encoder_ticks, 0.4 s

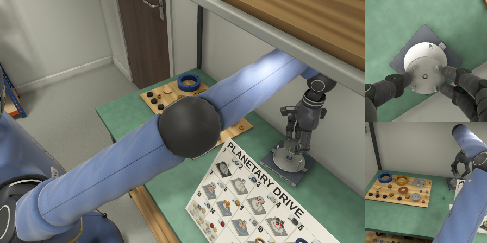R joints 134 23 -146 63 -80 50 61, 920 -401 123, 0 -1 -100, 59 81 0, 45, tips 0 -34 175, 15 34 177, -15 34 177. Torso joints 341. Base. Camera 293 -747 844, 34 62 -71, 87 -49 -2
3572,2305,390,2765,1133,2617,2736,45,0,-34,175,15,34,177,-15,34,177,341,0,0,2048

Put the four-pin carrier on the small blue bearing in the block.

3570,2311,397,2774,1138,2609,2746,30,0,-21,172,15,24,175,-15,24,175,341,0,0,2048
